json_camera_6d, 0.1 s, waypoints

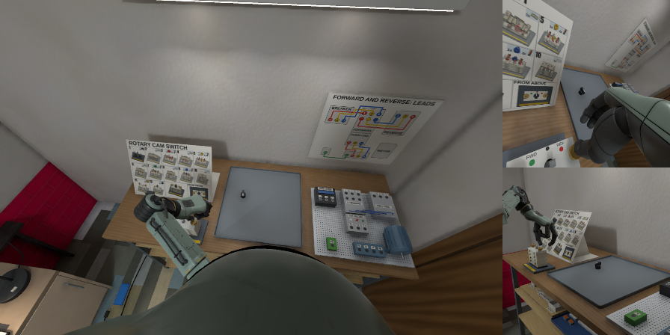R -230 201 881, 0 61 79, 82 -45 35, 34, tips 20 30 149, 30 83 150, 9 82 149, -13 49 79. Base. Camera 952, 0 -61 -79
{"arm": {"position": [-0.230, 0.201, 0.881], "rotation": [-0.572, -0.647, 0.505, 0.821, -0.451, 0.351], "gripper": 0.034, "thumb": [0.020, 0.030, 0.149], "index": [0.030, 0.083, 0.150], "middle": [0.009, 0.082, 0.149], "ring": [-0.013, 0.049, 0.079]}, "base": [0.000, 0.000, 0.000]}

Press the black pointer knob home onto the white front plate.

{"arm": {"position": [-0.214, 0.192, 0.887], "rotation": [-0.535, -0.667, 0.519, 0.845, -0.423, 0.327], "gripper": 0.034, "thumb": [0.021, 0.030, 0.149], "index": [0.030, 0.084, 0.150], "middle": [0.009, 0.082, 0.149], "ring": [-0.013, 0.048, 0.079]}, "base": [0.001, 0.000, 0.000]}
